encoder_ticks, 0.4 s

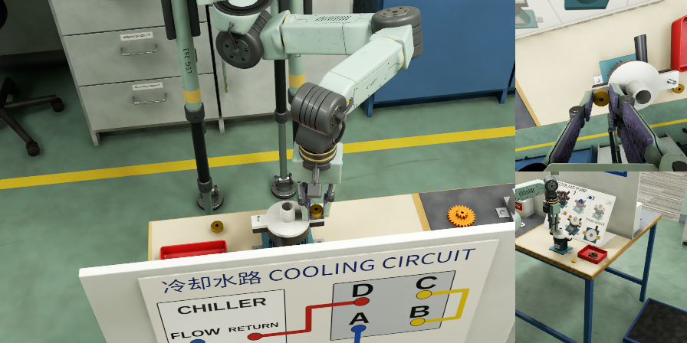R joints -59 106 74 100 72 102 -28, 704 54 121, 0 0 -100, -29 -96 0, 23. Torso joints 555. Camera 1504 -140 1115, -67 8 -73, 17 98 -5
1378,3250,2892,3181,2862,3211,1731,23,555

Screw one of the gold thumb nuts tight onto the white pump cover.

1377,3253,2897,3181,2858,3207,2305,14,555
